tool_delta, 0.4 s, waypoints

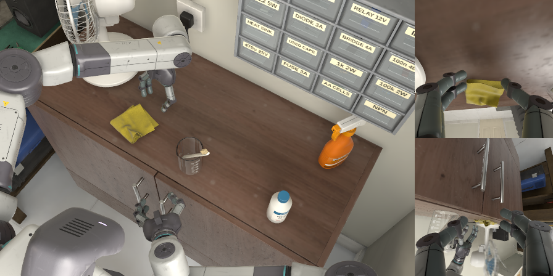R -122 1123 417, -19 57 80, -94 13 -32, 55, tips 0 -37 145, 12 36 146, -12 36 147. L -143 1105 724, -23 95 -21, 68 0 -73, 59, tips 0 39 145, 12 -38 147, -12 -38 147. Camera 1950, 1 88 48, 100 -1 0

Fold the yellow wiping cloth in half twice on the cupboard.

R500500500501500500501t500500500i500501500m500501500 L484504514505524513492t500497500i500503500m500503500
